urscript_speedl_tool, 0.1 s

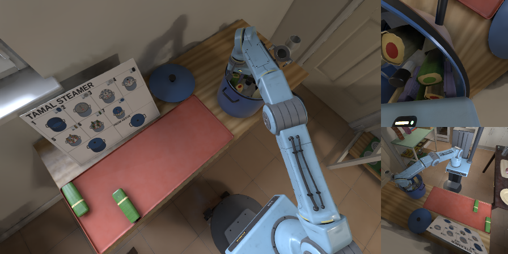R 238 674 522, -4 99 -10, -97 -1 22, 42. Base. Camera 1655, 8 93 37, 100 -8 0

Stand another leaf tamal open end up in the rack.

speedl(in_tool([-0.003, 0.000, 0.027, 0.00, 0.00, 0.00]), a=5)
rq_move(139)
set_base([0.000, 0.000, 0.00])
